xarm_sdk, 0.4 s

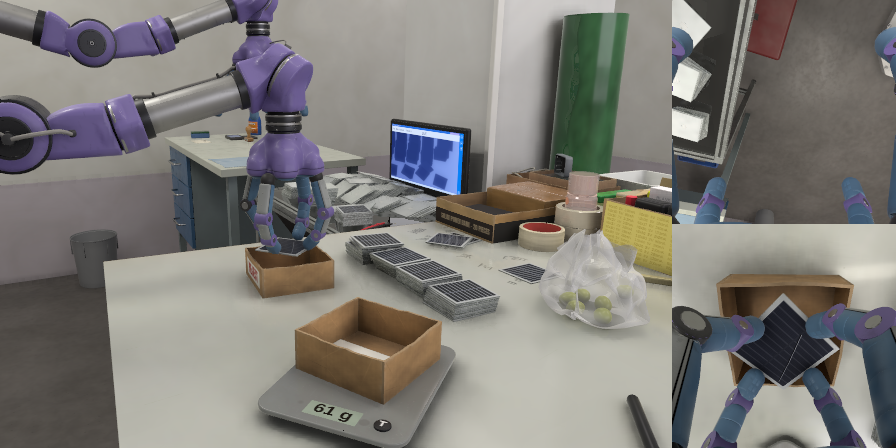R 698 -238 81, 0 0 -100, 73 -68 0, 60, tips 0 -38 179, 41 0 180, 0 41 180, -42 0 179. L 777 305 260, 0 0 -100, -35 -94 0, 195, tips 0 110 179, 110 0 179, 0 -110 179, -110 0 179. Camera 464 -1159 361, 32 91 -26, 94 -33 0
right.set_servo_cartesian([698.0, -238.3, 81.4, 180.0, 0.0, 47.1])
right.set_gripper_position(259)
right.move_thumb(0.0, -38.1, 179.0)
right.move_index(40.7, -0.1, 179.6)
right.move_middle(0.1, 41.1, 179.7)
right.move_ring(-42.0, -0.2, 179.4)
left.set_servo_cartesian([777.5, 305.3, 259.7, -179.9, 0.0, -20.7])
left.set_gripper_position(850)
left.move_thumb(0.0, 109.8, 178.8)
left.move_index(109.9, 0.0, 178.8)
left.move_middle(0.0, -109.8, 178.8)
left.move_ring(-109.9, 0.0, 178.8)

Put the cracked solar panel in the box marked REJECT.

right.set_servo_cartesian([698.4, -240.4, 49.0, 179.9, 0.0, 47.5])
right.set_gripper_position(193)
right.move_thumb(0.0, -24.5, 173.6)
right.move_index(19.8, -0.1, 170.7)
right.move_middle(0.2, 20.7, 171.1)
right.move_ring(-22.3, -0.1, 171.1)
left.set_servo_cartesian([777.5, 305.3, 259.5, -179.9, 0.0, -20.7])
